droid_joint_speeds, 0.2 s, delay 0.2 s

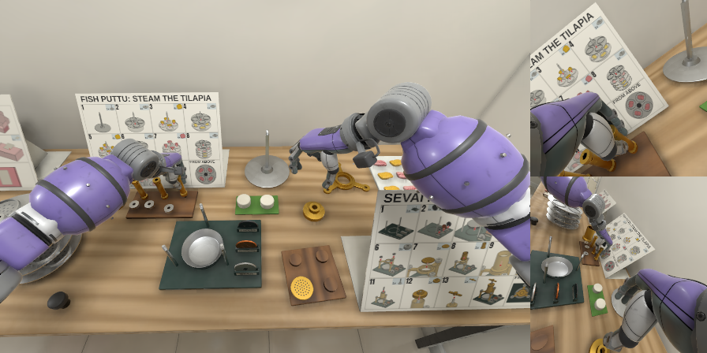R joints 52 40 -40 112 61 -76 -1, 451 -102 234, 0 0 -100, 65 76 0, 60, tips 15 10 124, 24 85 125, 7 85 125, -10 40 66. L joints 50 41 -50 80 34 -53 35, 560 255 82, 0 0 -100, -100 0 0, 8, tips 15 -34 124, 24 -55 126, 7 -59 126, -10 -42 56. Torso joints 527. Base. Head 0 48. Camera 98 0 621, 67 0 -74, 0 -100 0

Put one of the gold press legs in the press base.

[0.00, 0.00, 0.00, 0.01, 0.00, 0.00, 0.01, 0.38, 0.000, 0.000, 0.000, 0.000, 0.000, 0.000, 0.000, 0.000, 0.000, 0.000, 0.000, 0.000, 0.10, 0.28, 0.11, 0.68, 0.27, -0.40, -0.08, 1.00, 0.000, 0.000, 0.000, 0.000, 0.000, 0.000, 0.000, 0.000, 0.000, 0.000, 0.000, 0.000, 0.000, 0.000, 0.000, 0.00, 0.00, 0.00]
